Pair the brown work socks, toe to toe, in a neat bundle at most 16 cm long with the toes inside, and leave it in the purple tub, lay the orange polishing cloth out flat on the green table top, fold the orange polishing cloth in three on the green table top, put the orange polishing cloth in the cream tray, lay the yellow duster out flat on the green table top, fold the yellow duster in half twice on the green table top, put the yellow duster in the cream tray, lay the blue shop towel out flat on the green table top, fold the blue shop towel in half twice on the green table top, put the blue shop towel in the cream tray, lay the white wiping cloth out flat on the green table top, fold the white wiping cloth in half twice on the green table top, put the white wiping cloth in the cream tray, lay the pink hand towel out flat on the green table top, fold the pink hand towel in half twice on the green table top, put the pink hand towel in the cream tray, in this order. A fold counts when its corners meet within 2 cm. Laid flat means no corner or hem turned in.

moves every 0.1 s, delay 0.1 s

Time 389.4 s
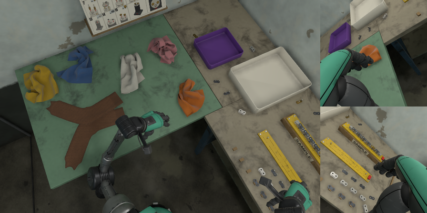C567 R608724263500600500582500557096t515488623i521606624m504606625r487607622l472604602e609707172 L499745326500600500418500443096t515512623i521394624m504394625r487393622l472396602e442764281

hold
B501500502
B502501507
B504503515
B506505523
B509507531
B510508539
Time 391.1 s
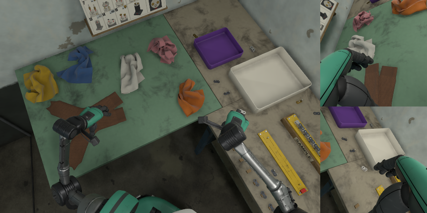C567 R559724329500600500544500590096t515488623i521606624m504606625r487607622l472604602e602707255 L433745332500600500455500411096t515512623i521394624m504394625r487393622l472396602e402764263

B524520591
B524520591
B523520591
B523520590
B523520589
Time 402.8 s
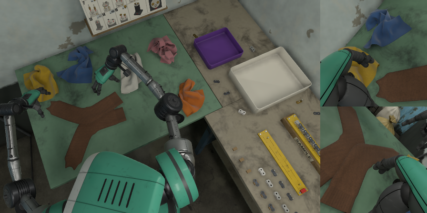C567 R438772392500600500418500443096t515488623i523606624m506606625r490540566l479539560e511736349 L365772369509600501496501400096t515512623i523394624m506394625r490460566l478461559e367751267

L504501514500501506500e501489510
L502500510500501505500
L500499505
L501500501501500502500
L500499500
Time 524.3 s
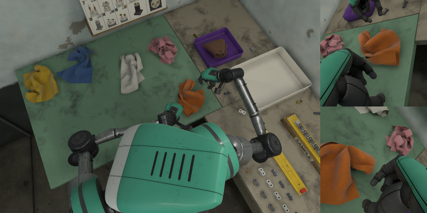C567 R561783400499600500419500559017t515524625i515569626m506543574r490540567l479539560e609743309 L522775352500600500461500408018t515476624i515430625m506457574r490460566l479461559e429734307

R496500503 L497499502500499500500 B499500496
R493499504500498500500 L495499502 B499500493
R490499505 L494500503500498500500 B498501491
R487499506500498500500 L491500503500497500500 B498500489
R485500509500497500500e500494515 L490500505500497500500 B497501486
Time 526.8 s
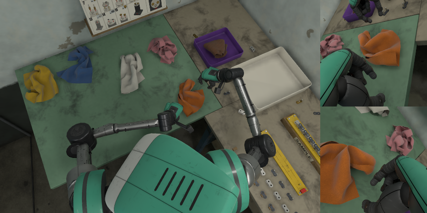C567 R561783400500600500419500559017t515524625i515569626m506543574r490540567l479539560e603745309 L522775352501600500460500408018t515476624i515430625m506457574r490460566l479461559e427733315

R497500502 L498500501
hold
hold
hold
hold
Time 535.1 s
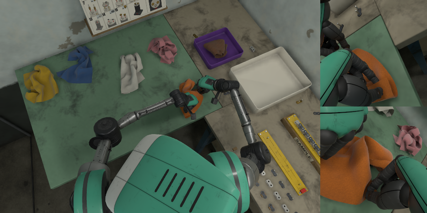C567 R558799398492599506419490558000t515542625i517553626m506544574r490540566l479539560e601751303 L539795370487599491420484442000t516464624i516443625m507457573r491459565l479461558e452732320

Rt500506498i500493498m500500499r500500499l500500499
Rt501510496i502488496m500500497r500500497l500500497
Rt501512495i502485495l501500497 Li500501500
Ri502485495m500500497r500500497l501501497
Rm500500497r500500497l501501498
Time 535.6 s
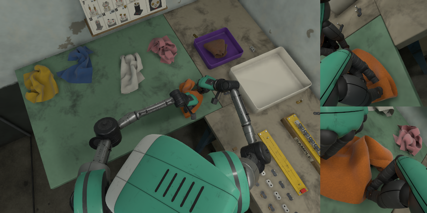C567 R558799398492600506419490558000t515543625i516552626m506544571r490540563l479539556e601751303 L539795370487599491420484442000t516463624i516444625m507457573r491459565l479461558e452732320

Rm500500497r500500497l500500498 Lt499499500
Rm500500497r500500497l500500498
Rm500500497r500501497l500500498
Rm500500497l500501498 Li500501500
Rm500500497r500501498l500501498
Rm500500497 Lt500499500
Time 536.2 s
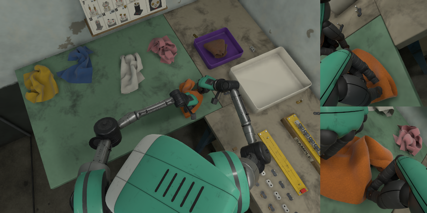C567 R557799398492599506419490558000t515543625i516552626m506544566r490541558l479541553e601751303 L539795370487599491420484442000t515462624i516444626m507457573r491459565l479461558e452732320

Rm500501498r499501499l500501499
Rl500501499
Rr500501499 Li500501500
Rr500502499
Lt500499500
hold
Li500501500
hold
Lt500499500
Li500501500
Lt500498500
Li500502499
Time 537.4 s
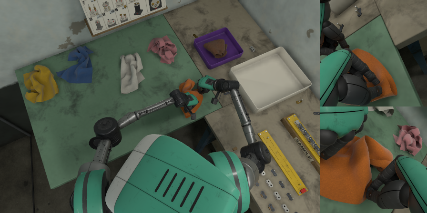C567 R557799398492599506419490558000t515543625i516552626m506545563r490543556l478542551e601751303 L539795370487599491420484442000t515461625i516446626m507457573r491459565l479461558e452732320

Lt500498499
Lt500497499
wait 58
R500502500499500499500t501509497i502490497m500500499
R500501500497500497500t501510496i502489496 Lt500499500i500502500l500500501
R499499501497500496500t501507497i501492497m500500502r500499502l500499501 Lt500503500i500498500m499500501r500500501
R499497501497500496500t501502499i500497499m500499506r500499504l501499503 Lt500496500i500503500l500500501
R499496500497500496500t501497499i499508501m500499510r500496507l501497506 Lt500493499i501505499m500500501
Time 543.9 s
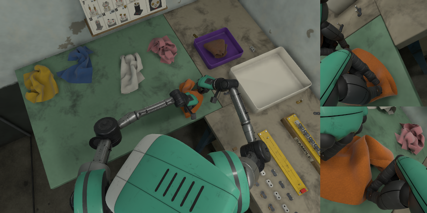C567 R557799399496600503419495558000t514540625i517550625m506545564r490543557l478541551e600750305 L539796370487599491420484443000t515462625i516445626m506457573r491459565l479461559e452732320

R500494500498501496500t501502499i500502500m500499509r500498507l501498507 Li501506499
R501493500t500497500i499507501r500499505 L500498499t500493499
R501493500499500499500t500499500i499504500r500501503 L499496499t501494498i501507498
R502492500t500495500i498511501r500500502l500500501 L499493499t501489496i502512496m500500498r499500498l500500498
R502492500t501501500i500503500r500500501 L498491499t502485494i503516494m500500497r499500497e495494503
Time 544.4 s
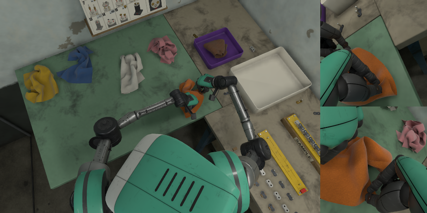C567 R558796398500600500419500559000t515537624i516552626m506543574r490540565l479539559e601749306 L538795370487599491420484442000t515460626i516446626m506457574r490459565l479461559e452731320

R504490500t500496500i499508499 L497489499m500500497l501500497
R504491500t500491500i499512499 L497488499m500500497r500500497
R503493500t500486500i499519500 L498492499m500500497r500500497l501499498
Ri499512500 L499496499m500500497l500500498
Lm500500497r500499497l500500498
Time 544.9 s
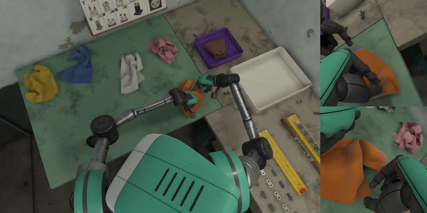C567 R559792398500600500419500559016t515526625i515569626m506543574r490540566l479539559e602748306 L537790369487599491420484442000t516460625i518446626m506457569r490459561l479460555e449729321

Lm500500497l500500498
Lm500500497r500499497l500499498
R498502501500499501500t500502500i500498500 Ll500499498
R494506503501497501500t500502500 Lm500499498r500499498
R492509504501496501500t500503500i500498500 Ll500499499
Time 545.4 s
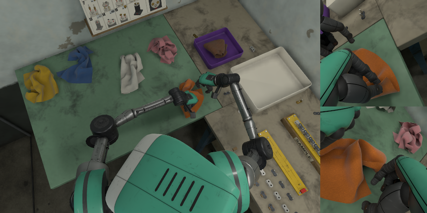C567 R559793399499600500419500558019t515523625i515570626m506543574r490540566l479539559e601748307 L537790369487599491420484442000t516460625i518446626m506457564r490458557l478459552e449729321

R492510504501496501500t501507499i501494499m500500499r500500499l500500499 Lm500499499r500499499l500499499
R494509504501496501500t500501500i500499500m500501500r499500500l500501500 Lm500499499
R496509502501496501500t500504499i500495499r500500499
R498508501501497501500t499500500i499499500m500500501r500500501l500500501
R500508500t500503499i500497499r501500500
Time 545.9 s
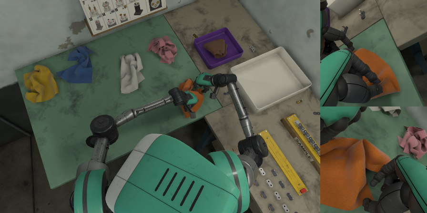C567 R556798401498600501415497552011t515528624i516565625m506544574r490540566l479540559e598750309 L537790370487599491420484443000t516460625i518446626m506455563r490457556l478458551e449729321

R500505500t501506499i501494499m500500498r500500498l500500498
R500503500t500500501i500499500m500500499r499500500l501500500
Rt500503500i500497500m500500499r500500499l500500499
Rt500506499i500494499m500500497r500500497l500500497
Rt500504499i500495499l501500497
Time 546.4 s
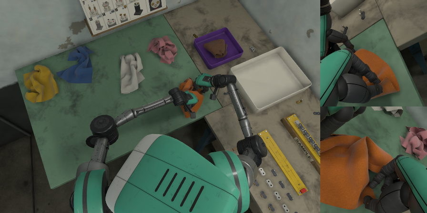C567 R556799401497600502414497551005t516532624i516561625m506543573r490540565l479539559e597750309 L537790369487599491420484443000t516460625i518446626m506455563r490457556l478458551e449729321

Rt500502500i500499500m500500497r500500497l501501498
Rt499491502i499508502m500500502r500500502l500500502
Rt499489502r500500502l500500502
Rt499490502i499505501r500500502
Rt500492501m500500502r500500502l500500502
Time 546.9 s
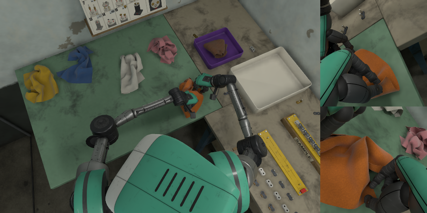C567 R556799401497600502414497551009t515530624i515564626m506544572r490540564l479539558e597750309 L537790369487599491420484442000t516460625i518446626m506455563r490457556l478458551e449729321

R501502499t500496501i500499500m500500502r500500502
hold
Rt500501500i500497499
Rt501507499i501493498m500500499r500500499l500500499
Rt501511497i501489497m500500497r500500497l500500497
Rt501511497i501491497l501500497
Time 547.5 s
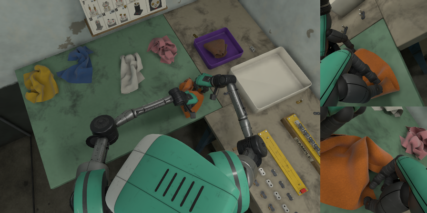C567 R556799401498600502414497551001t515534623i516557624m506544573r490540564l478539558e598750309 L537790369487599491420484443000t516460625i518446626m506455563r490457556l478458551e450729321

Ri501494498m500500497r500500497l501501497
Rt500494502i499507502m500500503r500500503l500500502
Rt500497501i500503501m500500502r500500502l500500502
Rt499494502i499506502m500500503r500500503l500499503
Rt500500501i500499500m499500500r500501500l500499500
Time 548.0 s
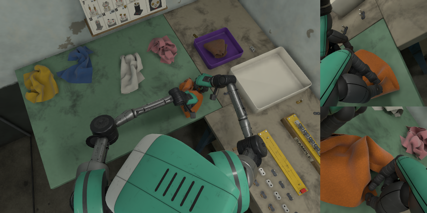C567 R556799401497600502414497551000t516537623i516558624m506544574r490540565l479539559e597750309 L537790369487599491420484442000t516460625i518446626m506455563r490457556l478458551e449729321

Rt499495502i499504502m500500501r500500501l500500501
Rt500501500i500499500m500500499
Rt499497501i499501501m500500501
Rt500501500i500498499
Rt500505499i501494498m500500498r500501498l500500498
Rt500497501i500501500m500501500r500501500l501500500
Rm500500501r500500501l500500501
Rt499493502
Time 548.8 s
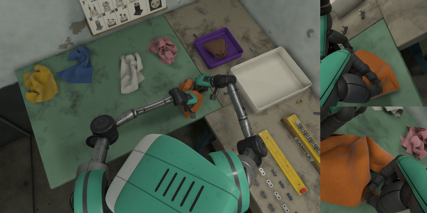C567 R556799401497600502414497552000t516538623i516558625m506544574r490541566l479539559e597750309 L537790369487599491420484443000t516460625i518446626m506455563r490457556l478458551e449729321

hold
Rt499497501i500499500
Rt500502500i500498500m500500499r500500499l501500499
Rt500501500i500500501r500500499l501500500
Rt500501500i500499500
Rt500506498i501494498m500500498r500500498l500500499
Rt500499500i500498499m500500501r500500501l500499500
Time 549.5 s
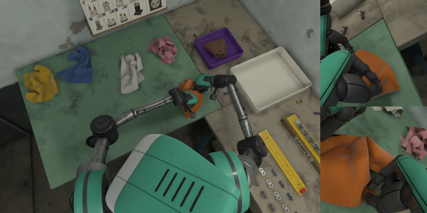C567 R556799401497600502414497552000t515538624i516558625m506544574r490540566l479539560e598750309 L537790369487599491420484443000t516460625i518446626m506455563r490457556l478458551e449729321

Rt500502499i500496499m500499500r499500500l500500499
Rt501505498i501494498m500500497r500500498l500500498
Rt501507498i501492497m500500497l501500497
Rm500500497r500500497l501500497
Rm500500497r500500497
